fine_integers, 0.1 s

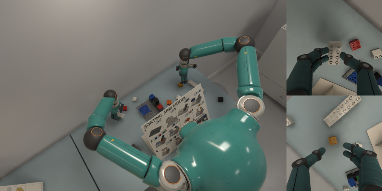R 492 -274 900, 0 0 -100, -87 50 0, 45, tips 0 -32 146, 12 31 147, -12 31 146. L 550 215 876, 0 0 -100, 48 -88 0, 25, tips 0 22 145, 12 -20 146, -12 -21 146. Base. Camera 4 304 1932, 46 -24 -86, -59 -80 -9
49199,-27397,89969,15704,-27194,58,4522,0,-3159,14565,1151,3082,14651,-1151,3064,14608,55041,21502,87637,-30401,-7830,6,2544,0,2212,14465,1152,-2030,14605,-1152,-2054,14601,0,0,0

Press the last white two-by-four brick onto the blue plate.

49231,-27404,90002,15705,-27199,56,4517,0,-3155,14571,1151,3122,14643,-1152,3075,14601,54138,18903,87937,-29693,-10191,9,1050,0,-285,13390,1152,-20,13895,-1152,-45,13882,5,4,2
